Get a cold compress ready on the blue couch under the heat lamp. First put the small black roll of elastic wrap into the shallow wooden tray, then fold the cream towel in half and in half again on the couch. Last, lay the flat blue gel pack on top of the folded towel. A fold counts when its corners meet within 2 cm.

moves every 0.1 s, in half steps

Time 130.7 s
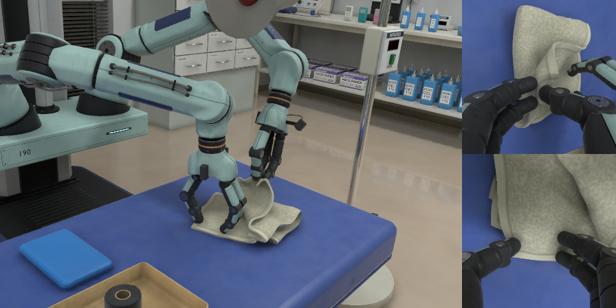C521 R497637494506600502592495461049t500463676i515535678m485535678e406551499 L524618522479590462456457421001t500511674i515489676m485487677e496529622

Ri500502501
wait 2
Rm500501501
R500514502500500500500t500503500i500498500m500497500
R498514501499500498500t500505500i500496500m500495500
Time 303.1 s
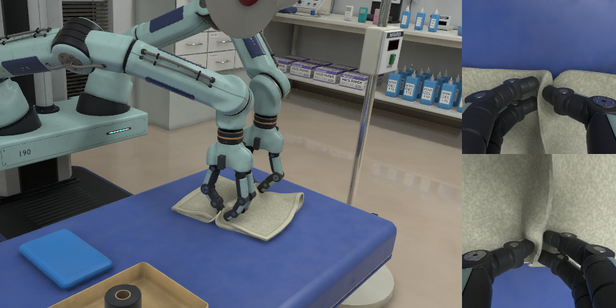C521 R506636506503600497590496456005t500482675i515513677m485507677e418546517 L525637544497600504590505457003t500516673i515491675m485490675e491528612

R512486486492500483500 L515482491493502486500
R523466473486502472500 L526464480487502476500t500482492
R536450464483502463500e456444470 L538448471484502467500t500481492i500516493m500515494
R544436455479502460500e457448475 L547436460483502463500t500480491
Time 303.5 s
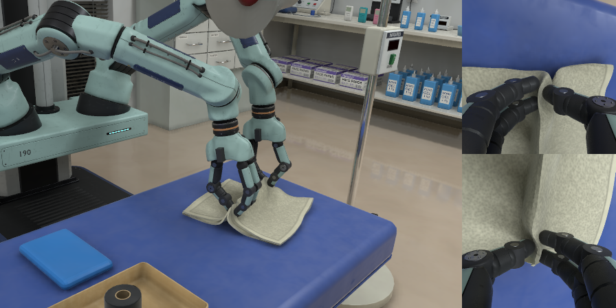C521 R512629500524596486586473457003t500484675i515508676m485509678e412537513 L532628539516599495588484456002t500516674i515492676m485491675e487521614

R546434456481502460500m500480490 L548436458482502465500i500516493
R532452471488502472500t500524489i500484493 L532456471487502476500t500479490i500517492m500516493
R512480486495500488500 L513480489
hold
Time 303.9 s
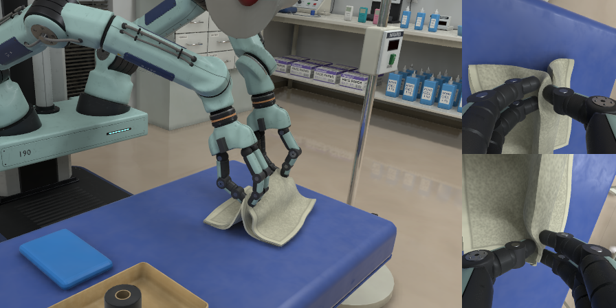C521 R518621494538590479580457459002t500484675i515509676m485509678e407531511 L538621534529595487584469457002t500516674i515492676m485492676e484515614

Ri500483492m500478489
R500498500
hold
Rt500524488
R500498498499500498500
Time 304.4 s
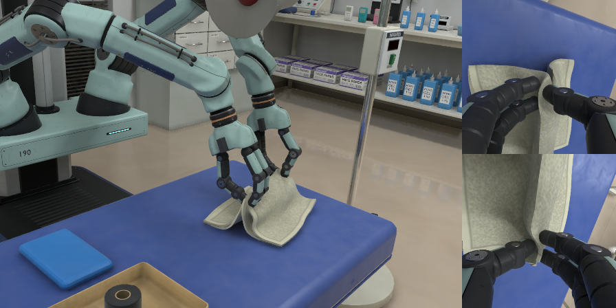C521 R518621495538590479580457459002t500484675i515509676m485509678e407531511 L538621534529595487584469457002t500516674i515492676m485492676e484515615

R514480485493502488500 L514480487496500493500
R533452467486502472500 L535454468490500481500
R546434458482502465500 L548434456486502474500
R546432456481502462500 L551432455486502474500
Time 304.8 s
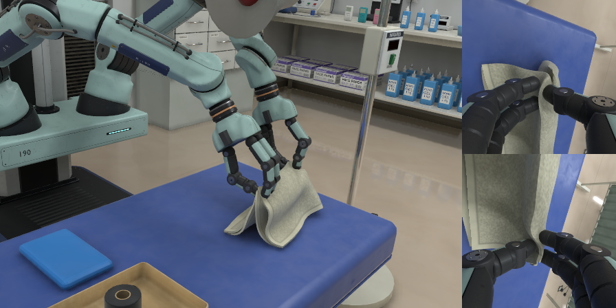C521 R525611487554579470570439463001t500485675i515508676m485510678e405526511 L545611527540589481579455459002t500516674i515492676m485492676e481513613

R543440461484502467500 L547438460487502476500
R535448468486502472500 L537448466491502479500
R527462476489500479500 L527462476493500486500
R516476485493500486500 L518476486494500490500
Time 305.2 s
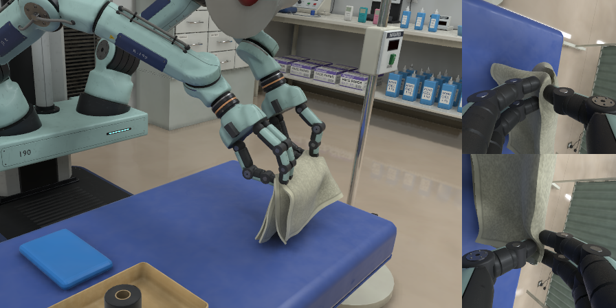C521 R532601481566566464558424469001t500486675i515508676m485510678e404523514 L553601521550583475573444461002t500516674i515493676m485492676e479512611

R508488492 L510488492
hold
R500500498498500500500
hold
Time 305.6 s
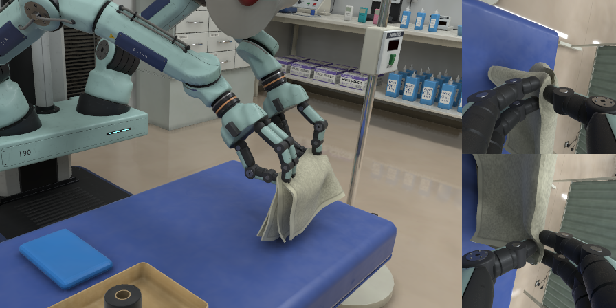C521 R533600481567564463557423470001t500486675i515508676m485510678e404522514 L554601520552582474572442462002t500517674i515493676m485492676e479511611

R500500500
hold
hold
hold
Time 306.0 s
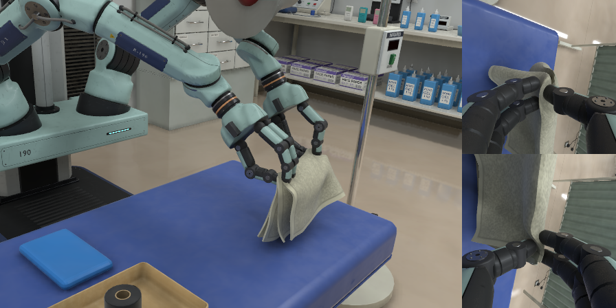C521 R533600481567564463557423470001t500486675i515508676m485510678e404522514 L554601520552582474572442462002t500517674i515493676m485492676e479511611

hold
hold
hold
hold
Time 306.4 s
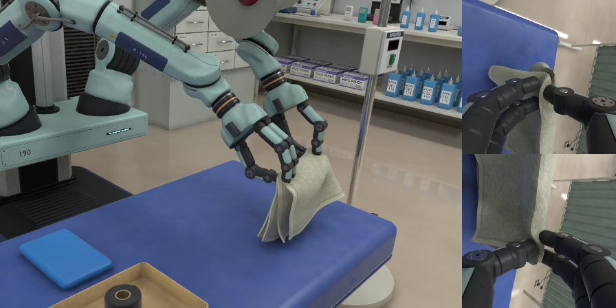C521 R533600481567564463557423470001t500486675i515508676m485510678e404522514 L554601520552582474572442462002t500517674i515493676m485492676e479511611

hold
hold
hold
hold
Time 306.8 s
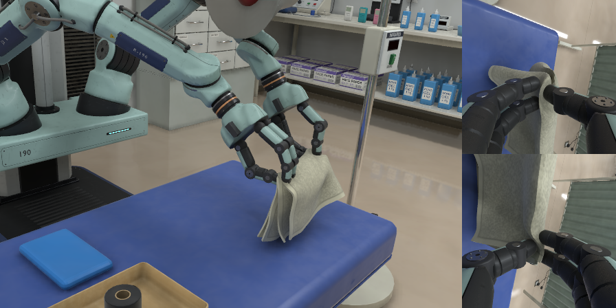C521 R533600481567564463557423470001t500486675i515508676m485510678e404522514 L554601520552582474572442462002t500517674i515493676m485492676e479511611

hold
hold
hold
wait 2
R491508504 L492508506
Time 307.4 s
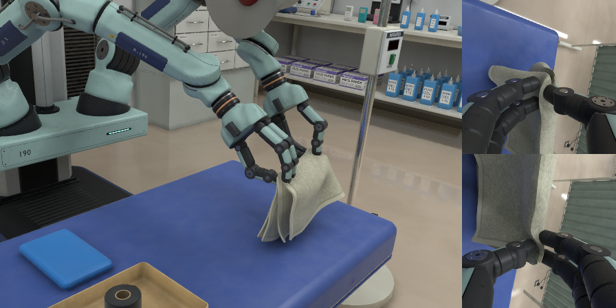C521 R533600481567564463557423470001t500486675i515508676m485510678e404522514 L554601520552582474572442462002t500517674i515493676m485492676e479511611

R481520510501502502500 L481520512502500500500
R464536520503500505500 L462534519503500503500
R448546528502500507500e481480495 L446546527505500505500
R427546537504500509500 L429546538504500507500e491480518
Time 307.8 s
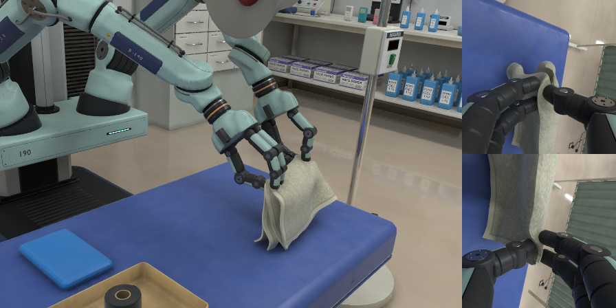C521 R526607485565566464559425469001t500486675i515508676m485510678e402519514 L546607524550583476573444461002t500517674i515493676m485492676e477509612

R415538542506500510500 L416538545506500510500
R410524547505500512500 L409522549507498512500
R408514547505502512500 L408512547507498512500
R407508549505502512500 L408508547508500510500
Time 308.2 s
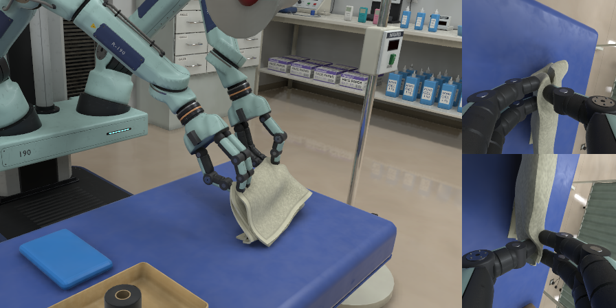C521 R508613494560572466563431466001t500486675i515508676m485510678e394511514 L528613534545587479577451459002t500516674i515493676m485492676e473502617

R407510549507500514500 L407510549508500510500
R407518549507500514500 L407516549507498512500
R407528549507500514500 L408526547507498512500
R407544549507500514500 L408542547507500512500
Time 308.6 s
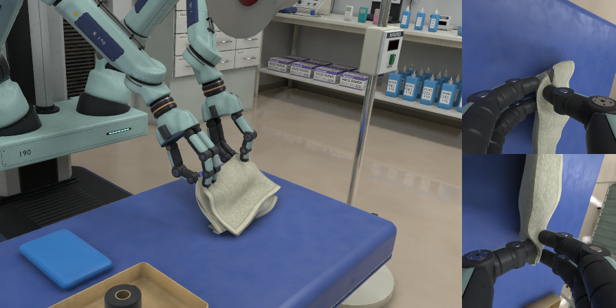C521 R491615503555577469568437464001t500485675i515508676m485510678e385503515 L511616543539590483580457458002t500516674i515493676m485492676e468496622

R410556547507500514500 L410554547510500511500
R415564544505502512500 L416560545508500510500
R424560539506502510500 L424560539506500510500
R443548529504500509500 L443546529504500507500
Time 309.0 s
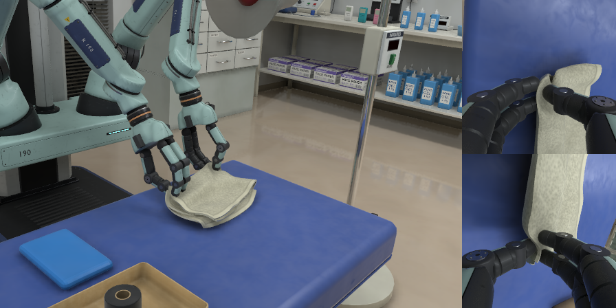C521 R471628514548583472573444460001t500485675i515508676m485509678e383502514 L491628553532594488583466456002t500516674i515492676m485492676e466496619

R465532518 L464530520505500505500
R483514510 L483514510
R495506505501500502500
hold
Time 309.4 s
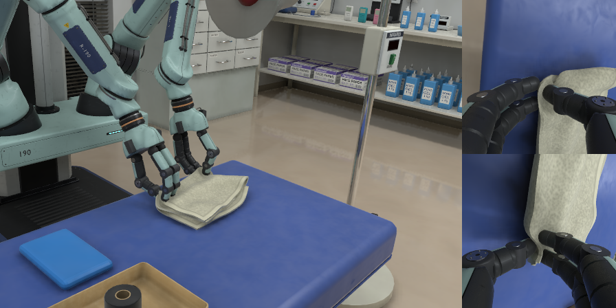C521 R466632516546584473575447460001t500485675i515508676m485509678e384504513 L486632556531595490583468455002t500516674i515492676m485492676e466496617

L502500500500500502500
hold
hold
R500494498500500498500 L502494500496502501500
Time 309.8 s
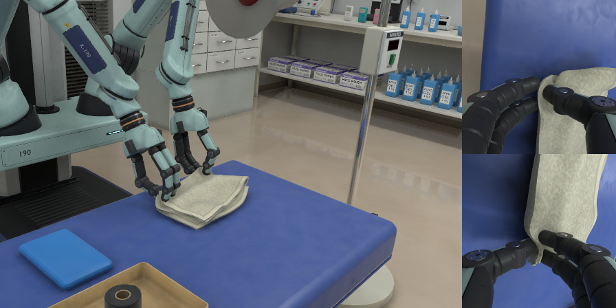C521 R466632517546585473575447460001t500485675i515508676m485509678e384503513 L487632556530595489584469455002t500516674i515492676m485492676e466496618

R503486497501498494500 L506486500491502502500
R510472494500498492500 L514472495490504498500
R519458490496502491500 L521460491492504492500
R533442484493504488500 L535444484493502488500
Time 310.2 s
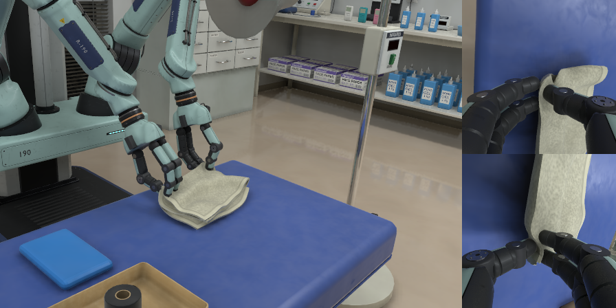C521 R468627515550582473572443461001t500485675i515508676m485509678e381501513 L489627555532593483582464455002t500516674i515492676m485492676e465493623

R546432481491502485500 L549434479491502485500
R558428473492502483500e490482516 L563430473490504483500
R565428471492504483500e498486516 L572430469490504481500
R572434469491504485500e507496514 L579436466492504483500
